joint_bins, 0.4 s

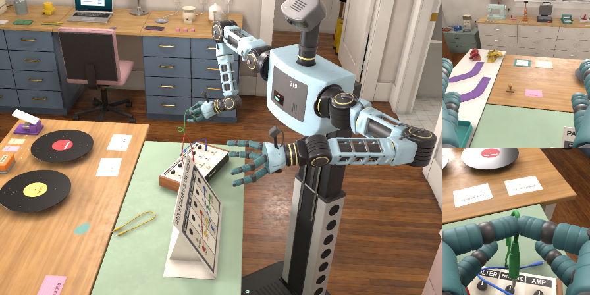R joints -1 101 -84 128 147 83 70, 226 -548 264, 59 -68 -44, -75 -66 0, 0, tips 19 -4 111, 19 7 111, -19 27 131, -19 -27 131. L joints 75 99 -67 119 -61 15 -113, 544 329 630, 88 -45 -15, -45 -89 0, 112, tips 19 66 131, 19 -66 131, -19 -66 131, -19 66 131. Torso joints 931. Base. Camera 1134 1234 1374, -43 -72 -54, -86 50 2

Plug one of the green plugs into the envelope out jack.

129 133 129 130 129 125 129 0 128 128 128 128 128 128 128 128 128 128 128 128 128 128 128 128 128 128 128 255 128 128 128 128 128 128 128 128 128 128 128 128 128 128 128 128
